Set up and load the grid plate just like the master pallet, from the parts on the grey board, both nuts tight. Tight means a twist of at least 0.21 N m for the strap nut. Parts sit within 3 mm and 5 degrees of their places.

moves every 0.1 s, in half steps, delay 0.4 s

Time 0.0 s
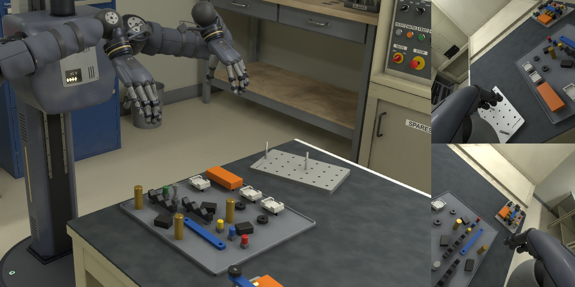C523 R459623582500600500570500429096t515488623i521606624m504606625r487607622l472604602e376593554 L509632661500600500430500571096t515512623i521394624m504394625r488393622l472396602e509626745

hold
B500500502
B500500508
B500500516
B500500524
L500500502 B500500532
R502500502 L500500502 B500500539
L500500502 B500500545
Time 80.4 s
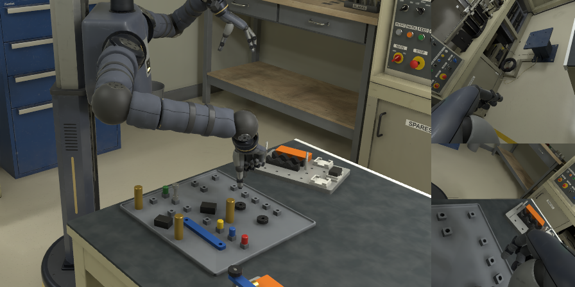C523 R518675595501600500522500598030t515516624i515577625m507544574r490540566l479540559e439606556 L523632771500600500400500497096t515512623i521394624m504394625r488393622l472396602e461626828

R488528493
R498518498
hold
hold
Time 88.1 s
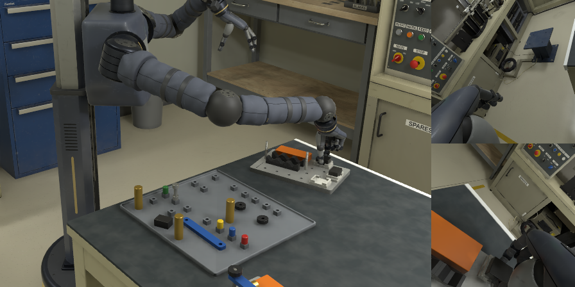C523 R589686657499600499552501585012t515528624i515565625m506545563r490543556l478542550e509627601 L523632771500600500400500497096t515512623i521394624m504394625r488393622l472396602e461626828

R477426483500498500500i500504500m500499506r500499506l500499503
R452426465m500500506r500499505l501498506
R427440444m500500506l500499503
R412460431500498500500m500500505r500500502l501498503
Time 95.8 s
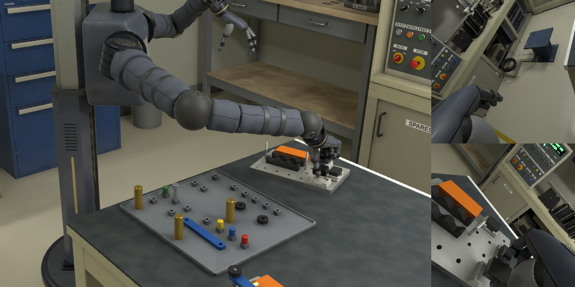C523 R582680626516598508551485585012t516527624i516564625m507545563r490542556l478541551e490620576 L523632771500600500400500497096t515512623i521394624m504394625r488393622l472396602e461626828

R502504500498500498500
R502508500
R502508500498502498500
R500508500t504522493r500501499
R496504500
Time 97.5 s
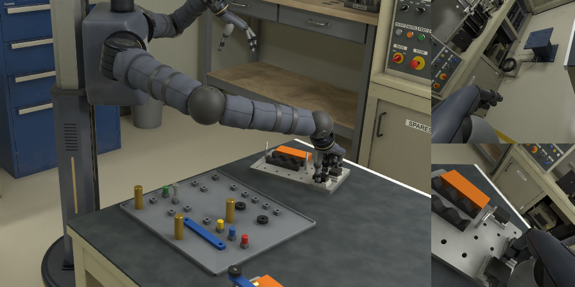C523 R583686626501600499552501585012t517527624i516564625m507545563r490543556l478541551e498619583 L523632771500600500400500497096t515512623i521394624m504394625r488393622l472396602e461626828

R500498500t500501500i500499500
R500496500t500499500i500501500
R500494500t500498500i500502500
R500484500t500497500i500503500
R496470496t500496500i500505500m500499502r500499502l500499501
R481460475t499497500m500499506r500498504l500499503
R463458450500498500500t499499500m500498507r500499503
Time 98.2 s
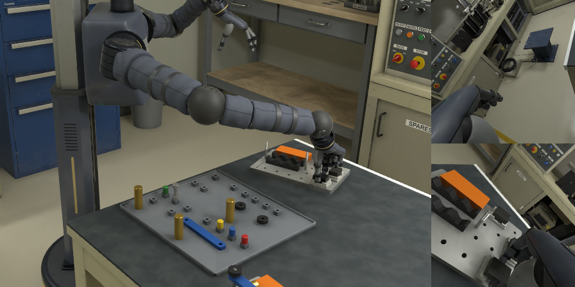C523 R583685626501600499552501585015t517525625i516566626m507545563r490543556l478541551e498619583 L523632771500600500400500497096t515512623i521394624m504394625r488393622l472396602e461626828

R443470423500496500500i499501500m500500506r500499506l501499505e441478447
R430484406500494502500t499500500m499500505
R424492400500492502500r500500504l500500503
R424496400502490502500m500500502r500500502l500500502
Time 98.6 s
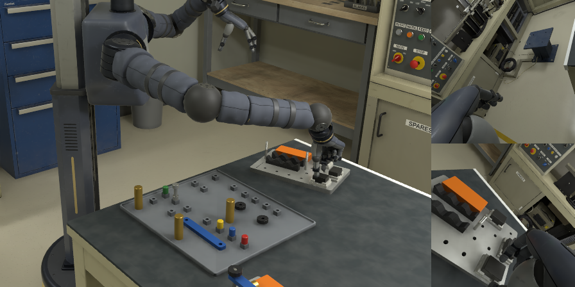C523 R580679622501600498552501585021t517521624i516571626m507543567r490541559l478540553e496616580 L523632771500600500400500497096t515512623i521394624m504394625r488393622l472396602e461626828

R424496398502490502500r500500502l500500502
R424496398500488502500m500501501
R424494398500488502500r500499501
R424494398502488502500
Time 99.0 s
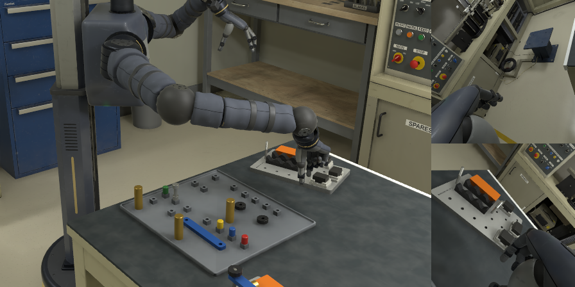C523 R565675601501600498548501588021t516521624i515572626m506543573r490541564l478540557e481613568 L523632771500600500400500497096t515512623i521394624m504394625r488393622l472396602e461626828

R424494400500488502500e453488485
R424496400500490502500e459488488
R428496400500492502500
R430500406500494502500
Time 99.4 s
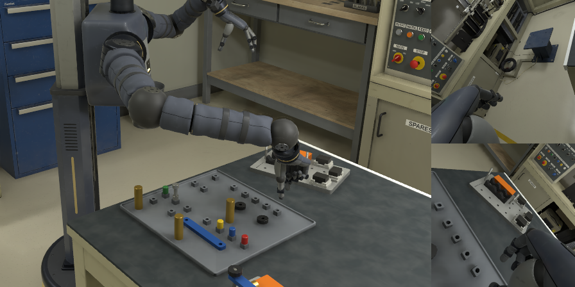C523 R548674578501600499540500592021t515521624i515572626m506544574r490540566l478540559e466613561 L523632771500600500400500497096t515512623i521394624m504394625r488393622l472396602e461626828

R441512421
R455522441500498500500
R474530465
R491528486
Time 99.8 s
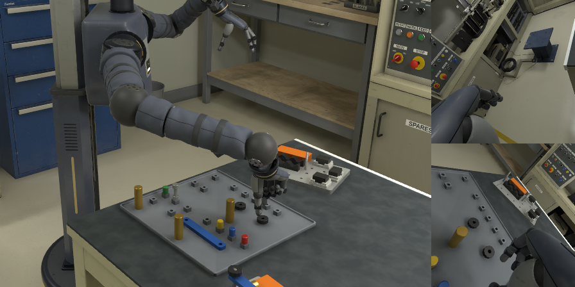C523 R532673556501600500533500594021t515521624i515572626m506544574r490540566l478540559e456611558 L523632771500600500400500497096t515512623i521394624m504394625r488393622l472396602e461626828

R500518496
hold
hold
hold
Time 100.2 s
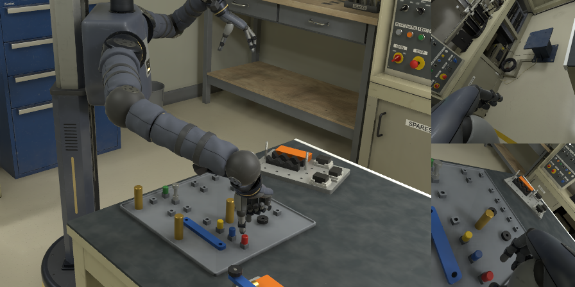C523 R523678545501600500532499595021t515521624i515572626m506544574r490540566l478540559e453612558 L523632771500600500400500497096t515512623i521394624m504394625r488393622l472396602e461626828

R498510500t499502499i500496499
R498520502t500510498i501489497m500500499r500501499l501500499
R500528502t500502500i500497500m500500501r500501500l501500500
R500530500t501508499i501492499m500500499r500500499l500500499
R500524500t500498501i500503501m500500501r500500501l500499501
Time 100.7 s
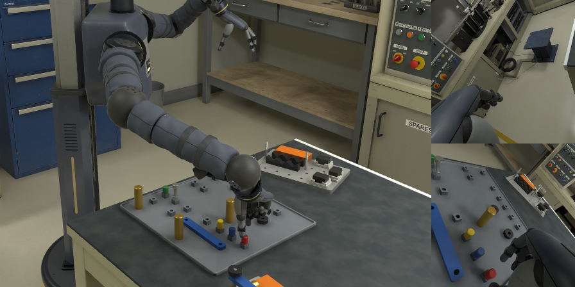C523 R523679544501600500532500595021t515521624i515572626m506544574r490540566l478540559e454612558 L523632771500600500400500497096t515512623i521394624m504394625r488393622l472396602e461626828

R500516500t500504499i500496499m500500499r499500500
Rt499497501i499504501m500500501r500500501l500500501
R500502500
R500500500
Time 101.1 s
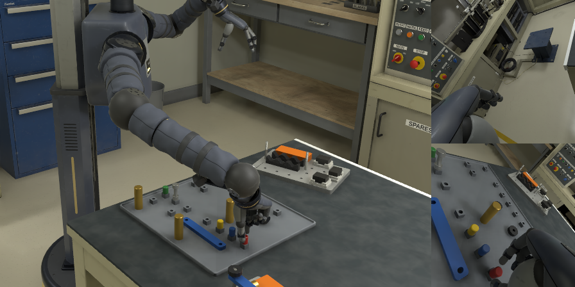C523 R523685544500600500532500595012t515527624i516565625m506544574r490541565l479540559e456614558 L523632771500600500400500497096t515512623i521394624m504394625r488393622l472396602e461626828

hold
Rt500505500i500496500
Rt500506500i500495500
Rt500506500i500494500
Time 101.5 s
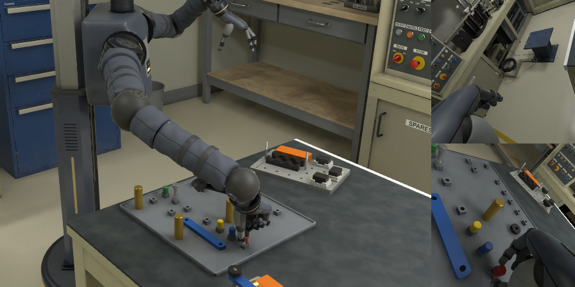C523 R523687544500600500532500595013t515527624i515566625m506544574r490540566l479539560e456614559 L523632771500600500400500497096t515512623i521394624m504394625r488393622l472396602e461626828

Rt500505500i500494500
Rt500504500i501494500
Rt500502499i500496499
Rt501509497i502491497m500500498r500500498l500500498
Rt502515495i503485494m500500497r500500497l501500497
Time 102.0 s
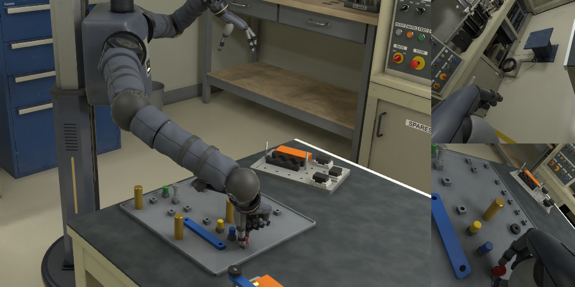C523 R523687544500600500532500595006t515532624i515562626m506544574r490540566l479539560e456614559 L523632771500600500400500497096t515512623i521394624m504394625r488393622l472396602e461626828

R500498500t502517494i503484493m500500497
R500484500t502518494i503483493m500500497r500500497l501501497
R502468506i502484494m500500497r500500497
R516460529m500500497r500500497l500500498
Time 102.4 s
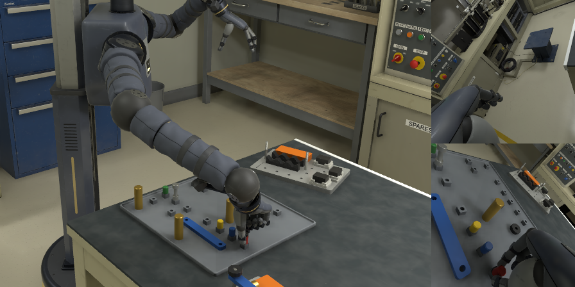C523 R523687544501600500532500595004t515533624i516560626m506544574r490540566l478539559e456614559 L523632771500600500400500497096t515512623i521394624m504394625r488393622l472396602e461626828

R531460558m500500497r500500497l500500498
R545472584
R554488601500498502500t502517494i503483494m500500497r500501497l500501498
R558496611e528498504
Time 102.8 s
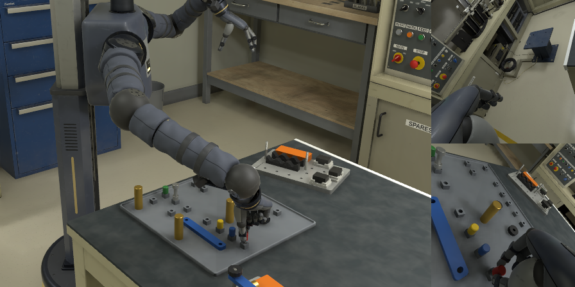C523 R524684545501600500532500595002t515534624i517559625m506544570r490540562l479540555e455613558 L523632771500600500400500497096t515512623i521394624m504394625r488393622l472396602e461626828

R561498613m500500497l500501498
R560496611500498498500r499501499
R558496611
R558496611502498500500m500501498r499501499
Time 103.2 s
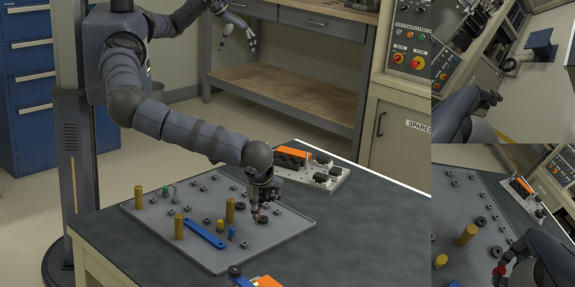C523 R532678562500600500531500595002t515534624i516559625m506544567r491540558l479540553e455612558 L523632771500600500400500497096t515512623i521394624m504394625r488393622l472396602e461626828

R558498611e564500524
R558498611500498500500
R558496609
R556498607500498498500
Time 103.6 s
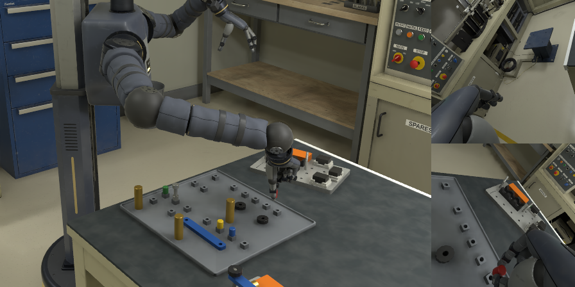C523 R546677587500600499530501595002t515534624i516559626m507544564r490542557l478541551e465613561 L523632771500600500400500497096t515512623i521394624m504394625r488393622l472396602e461626828

R554502603
R547512587
R536524566e544506538
R518528537
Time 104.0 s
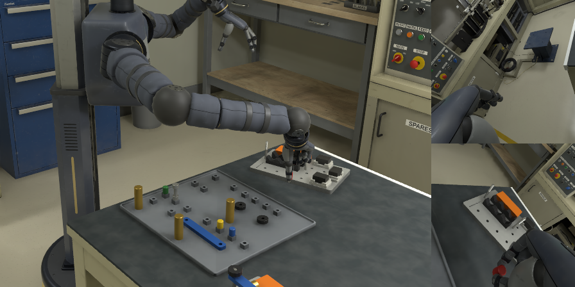C523 R558677612499600500529500596003t515534624i516559626m507545562r490542556l478541551e481614568 L523632771500600500400500497096t515512623i521394624m504394625r488393622l472396602e461626828

R507526514
R502518502
hold
hold
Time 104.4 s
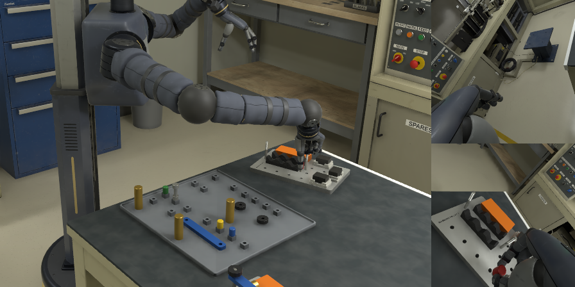C523 R568680632499600500528501596003t515534624i516559626m507545562r490542556l478541551e494616578 L523632771500600500400500497096t515512623i521394624m504394625r488393622l472396602e461626828

hold
R498502500498500498500
R498508500494500496500
R498510500492500496500
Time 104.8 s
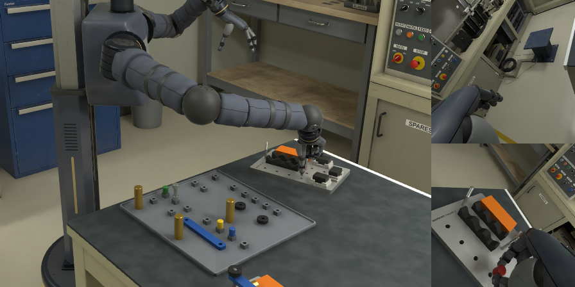C523 R570683634500600500528500596003t515534624i516559626m507545562r490542556l478541551e495617580 L523632771500600500400500497096t515512623i521394624m504394625r488393622l472396602e461626828

R500510502494500496500
R500510502
R498510500
R500510498
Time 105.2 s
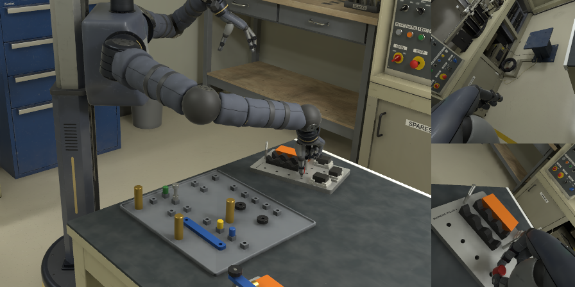C523 R569684634502600497528503596003t515534624i516559626m507545562r490542556l478541551e495617580 L523632771500600500400500497096t515512623i521394624m504394625r488393622l472396602e461626828

R500510498
R500510500
R500508500
hold
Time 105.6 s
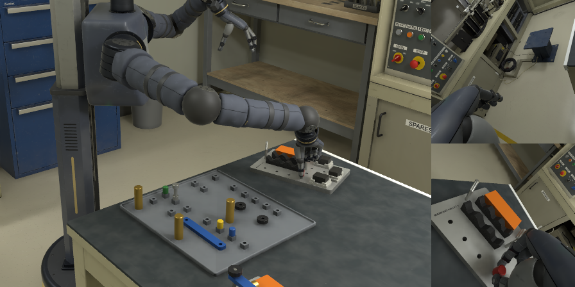C523 R569687634503600495528504596003t515534624i516559626m507545562r490542556l478541551e495618580 L523632771500600500400500497096t515512623i521394624m504394625r488393622l472396602e461626828

hold
R500500500t502511497i502489496r500501500
R500498500t500503499i500497499r500501500
Rt500499500i500501500r500499500
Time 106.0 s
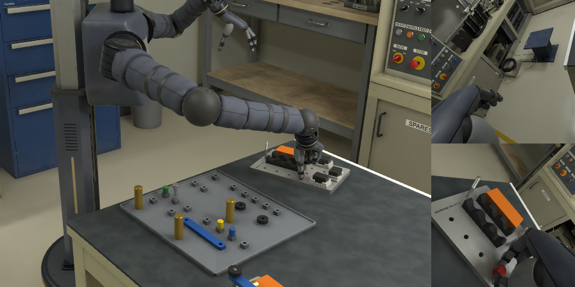C523 R569688634503600495528504596003t515534624i516559626m507545562r490542556l478541551e495619580 L523632771500600500400500497096t515512623i521394624m504394625r488393622l472396602e461626828

R500494500t500498500i500502500r500499500
R500484500t500497500i500503500
R498472496t500495500i499505500m500500501r500500501l500500501
R481458479t500495500i499506500m500499505r500499504l500500503
R461452456500498502500t500496500m500497506l500499503
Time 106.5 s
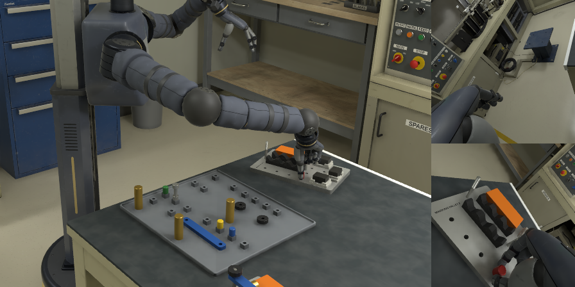C523 R569688634503600495528504596005t515533624i516561626m507545562r490542556l478541551e495619580 L523632771500600500400500497096t515512623i521394624m504394625r488393622l472396602e461626828

R442460431500496502500m500500505r500499506l501498505e439478451
R427474414502494502500m500500503e419480445
R420482406502492502500m500500502r500500504l500500503e413488449
R418484405502492502500m500500502r500500502l500500502e409490455
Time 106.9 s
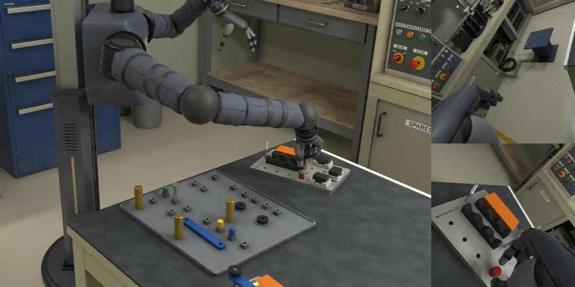C523 R568682632503600495528504596012t515528624i515566626m507545564r490541558l478541552e493616577 L523632771500600500400500497096t515512623i521394624m504394625r488393622l472396602e461626828

R418484405502490504500m500500502r500500502l500500502
R420484406502488504500m500500502
R420484406504486504500m500500502
R420484404504488504500m500500502
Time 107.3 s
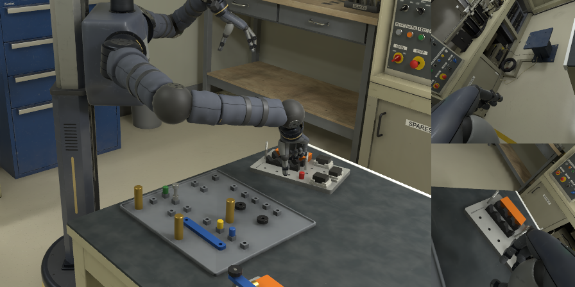C523 R551675611503600496523504597015t515526624i515568626m507543570r490540564l478540558e471612563 L523632771500600500400500497096t515512623i521394624m504394625r488393622l472396602e461626828

R420484404502490502500m499500502
R418486405502490502500m499500502
R420494406502492504500
R427508414500494504500m500501501
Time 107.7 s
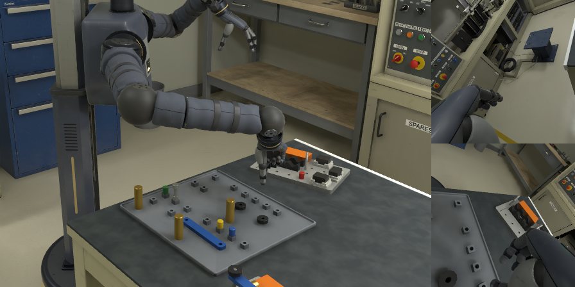C523 R535672593502600498516502599015t515526624i515568626m507543572r490540566l478539559e458610559 L523632771500600500400500497096t515512623i521394624m504394625r488393622l472396602e461626828

R444530433500496502500
R463546456
R483544479
R496536492
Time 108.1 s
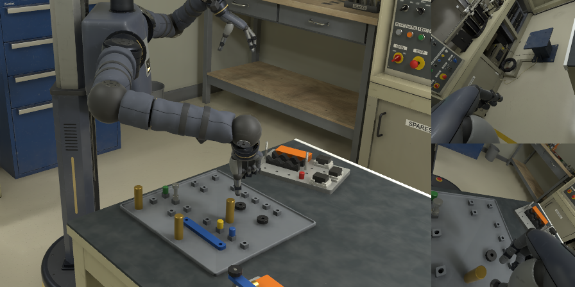C523 R517669572501600500509500600015t515526624i515569626m506543574r490540566l478539559e443608557 L523632771500600500400500497096t515512623i521394624m504394625r488393622l472396602e461626828

R500520500498498500500
hold
R500498500500500500500
hold
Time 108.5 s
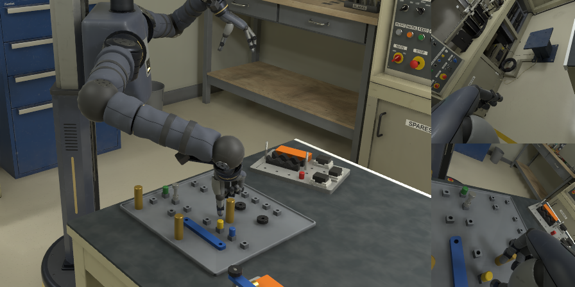C523 R509677561500600500507500600015t515526624i515569626m506544574r490540566l478539559e439608556 L523632771500600500400500497096t515512623i521394624m504394625r488393622l472396602e461626828

R500502500
R500510502
R500518502
R502526500
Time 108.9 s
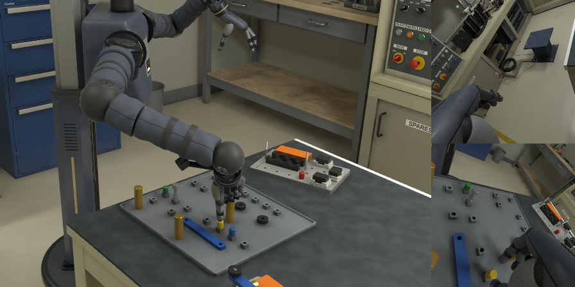C523 R509680561500600500506500600015t515526624i515569626m506544574r490540566l478539559e440608556 L523632771500600500400500497096t515512623i521394624m504394625r488393622l472396602e461626828

R502530500
R500524500
R498516500
hold
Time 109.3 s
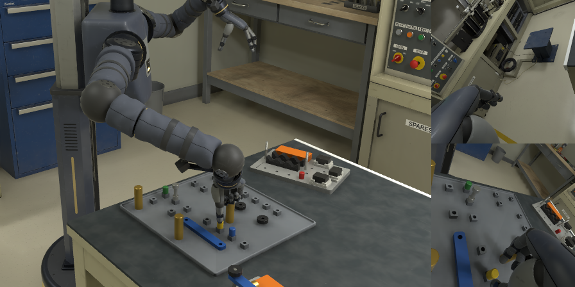C523 R509682561500600500506500600015t515526624i515569626m506544574r490540566l478539559e440608556 L523632771500600500400500497096t515512623i521394624m504394625r488393622l472396602e461626828

hold
hold
Rt500504500i500494500
hold
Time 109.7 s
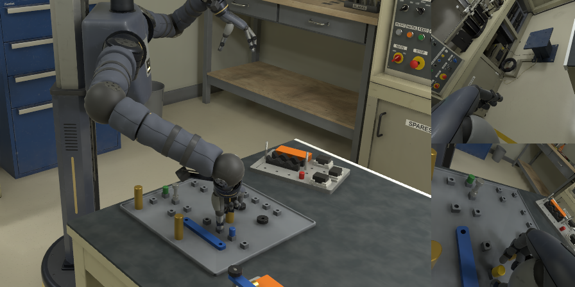C523 R509687561500600500506500600015t515526624i515569626m506544574r490540566l478539559e442609557 L523632771500600500400500497096t515512623i521394624m504394625r488393622l472396602e461626828

Rt500504500i500493499
Rt500504500i501493499
Ri501494500
Rt500504500i500500501
Rt500505498i500495498m500500499
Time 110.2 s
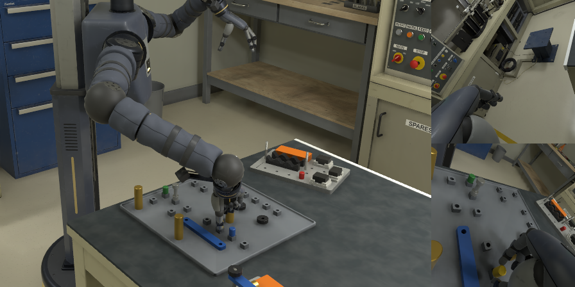C523 R509687561500600500506500600010t515529624i515564626m506544574r490540566l478539559e442609557 L523632771500600500400500497096t515512623i521394624m504394625r488393622l472396602e461626828

Rt501511496i502489495m500500497r500500497l501500498
Rt502515495i503483493
Ri503485494m500500497r500500497l501500497
R500492500t501515495m500500497r500500497
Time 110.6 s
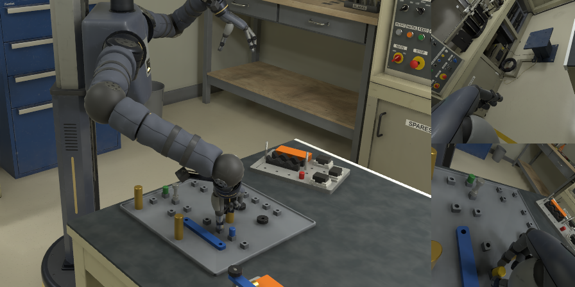C523 R509687561500600500506500600005t515532625i516560626m506544574r490540566l478539559e442609557 L523632771500600500400500497096t515512623i521394624m504394625r488393622l472396602e461626828

R500478500m500500497l501500498
R502458502m500500497r500500497l500500498
R504436508500498500500
R513420525500496500500t502515495m500500497r500501497l500500498
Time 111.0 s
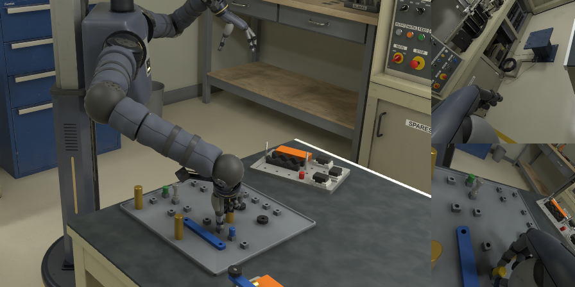C523 R509687561500600500506500600003t515533624i516558625m506544571r490540563l479539557e442609556 L523632771500600500400500497096t515512623i521394624m504394625r488393622l472396602e461626828

R525416549500496500500
R538428572500494502500t503515495m500500497r500501498l500501498
R549454589500492502500
R556480599500490500500m500501498r500501498
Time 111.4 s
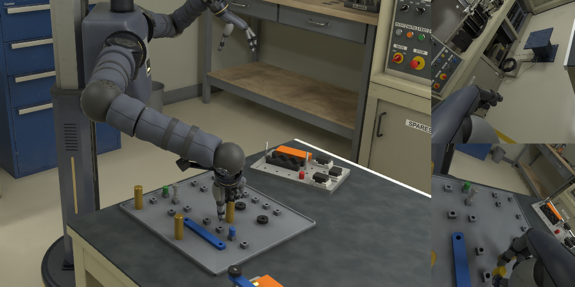C523 R509678562500600500506500600003t515533624i517559625m506544568r490540560l479539554e440608556 L523632771500600500400500497096t515512623i521394624m504394625r488393622l472396602e461626828

R556498603502488500500
R556510605502486500500m500501499r500501499l500501499e575504510 Le500498500
R554520605500486500500
R556522603500486498500
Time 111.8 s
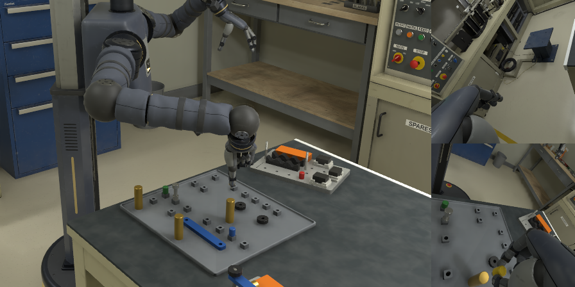C523 R517663577500600500501500600003t515533624i517559625m506544564r490541557l478540552e443608557 L523632771500600500400500497096t515512623i521394624m504394625r488393622l472396602e461626828

R554528603502486500500
R556526601502488500500
R554526601500488498500e587508541
R552526599500490498500
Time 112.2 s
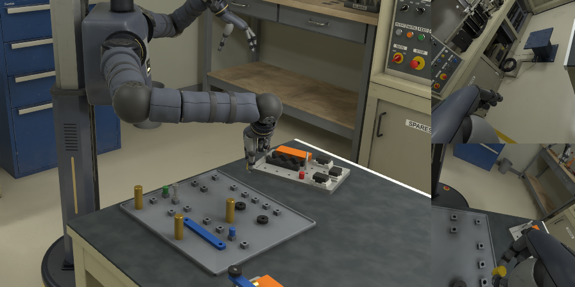C523 R531665603499600499490501599004t515533624i517559625m506546563r490542556l478541551e465610561 L523632771500600500400500497096t515512623i521394624m504394625r488393622l472396602e461626828

R552528595500494498500
R545534584500496498500
R534538562
R522538539502498500500
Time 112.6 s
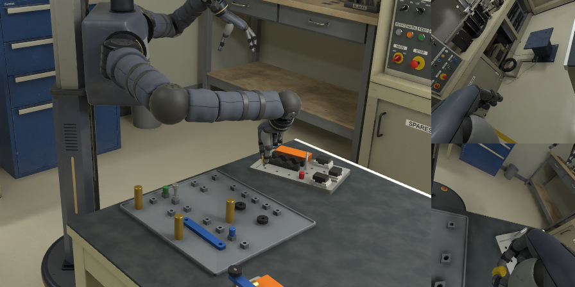C523 R541671623499600500481500598004t515533624i517559625m506546563r490542556l478541551e480612568 L523632771500600500400500497096t515512623i521394624m504394625r488393622l472396602e461626828

R509534518
R502522506t504515495r499501500
R500510500500500498500
hold
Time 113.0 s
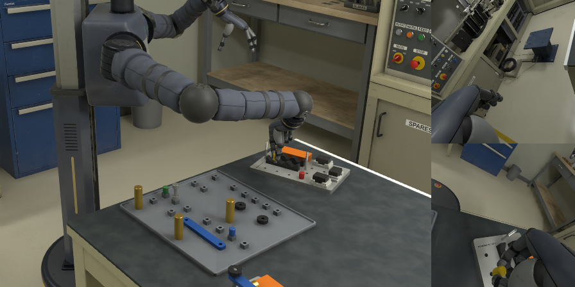C523 R551678642500600499477501597004t515533624i517559625m506546563r490542556l478541551e494616579 L523632771500600500400500497096t515512623i521394624m504394625r488393622l472396602e461626828

hold
hold
R500504500500500498500
R498508500500500496500e496496496
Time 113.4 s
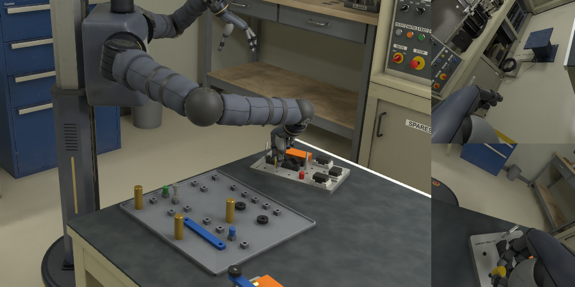C523 R552683644500600500476500597004t517533624i517559625m506546563r490543556l478541551e497619581 L523632771500600500400500497096t515512623i521394624m504394625r488393622l472396602e461626828

R498510500500500496500e498498498
R500510500e500500500
R500512500
R500510500
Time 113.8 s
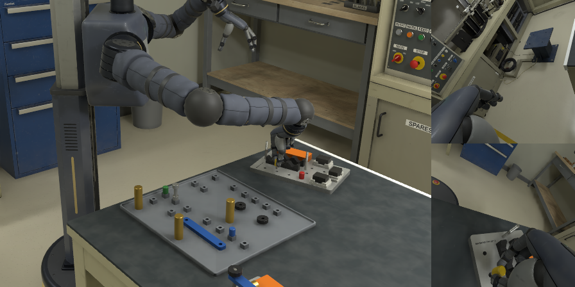C523 R552684644501600500476500597004t517533624i517559625m506546563r490543556l478541551e496619581 L523632771500600500400500497096t515512623i521394624m504394625r488393622l472396602e461626828

R500510500t501515495
R500510500
R500508500
hold
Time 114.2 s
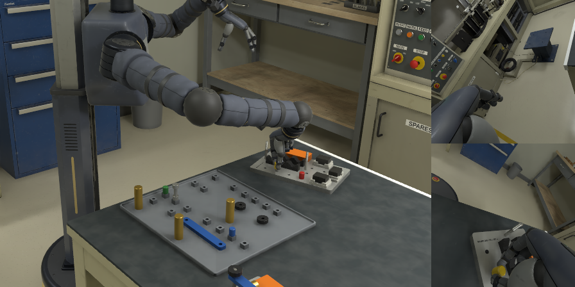C523 R552686644502600500476501597004t517533624i517559625m506546563r490543556l478541551e496619581 L523632771500600500400500497096t515512623i521394624m504394625r488393622l472396602e461626828

hold
hold
Rt500507498i500492498
R500498500t501500500i500499500
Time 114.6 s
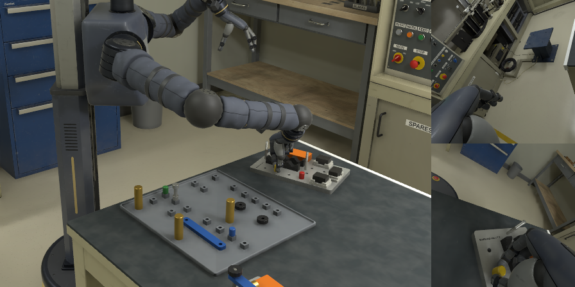C523 R552688644502600500476501597004t517533624i517559625m506546563r490543556l478541551e496620581 L523632771500600500400500497096t515512623i521394624m504394625r488393622l472396602e461626828

R500496500t500498500i500501500
R500494500t500497500i500502500
R500486498t500497500i500504500
R496474496t500496500i500506500m500500502r500499502l500499501
R477462489t499497500i499505500m500498506r500498504l501497503
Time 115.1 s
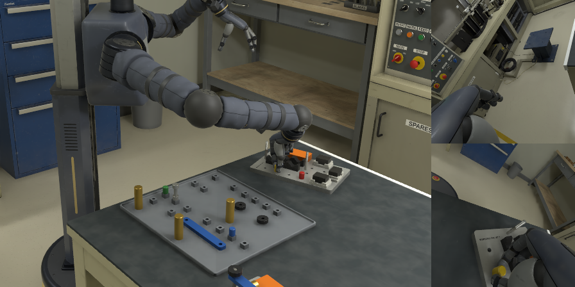C523 R552688644502600500476501597005t517533624i516560625m506546563r490543556l478541551e496620581 L523632771500600500400500497096t515512623i521394624m504394625r488393622l472396602e461626828

R453456479m500499504r500499503l501498505
R426462464t499499500i499502500m500501504r500499506
R405474453m500501504e414480439
R395484448500502502500r500499505l500500502e407480443
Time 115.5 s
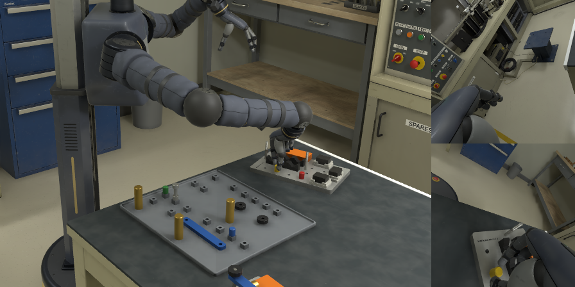C523 R551684644502600500476501597012t517528624i516565625m506545564r490542557l478541552e494618579 L523632771500600500400500497096t515512623i521394624m504394625r488393622l472396602e461626828

R393488448t499499500r500500502e399482450
R393488450500502504500m500500502r500500502l500500502
R393488448l501500502
R391488448500502504500
